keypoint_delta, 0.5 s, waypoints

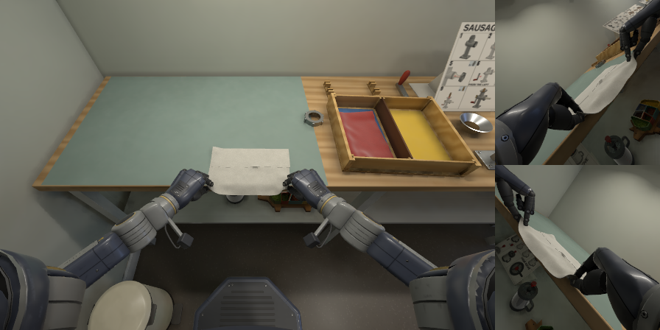R 119 555 314, -32 81 49, -44 -59 68, 0, tips 16 42 125, 17 50 125, 6 45 63, -10 43 56, -22 42 51. L -115 553 313, 32 81 49, -44 59 -68, 0, tips 15 -40 125, 17 -50 125, 6 -45 63, -10 -43 56, -22 -42 51. Base. Head 0 55. Camera 1432, 0 82 57, 100 0 0

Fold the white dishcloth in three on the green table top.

R491477517520512486521516489t503533482i507469482m500500500r500500500l500500500 L509477516481512486480516490t505466482i507530482m500500500r499500499l501501501 B500500500
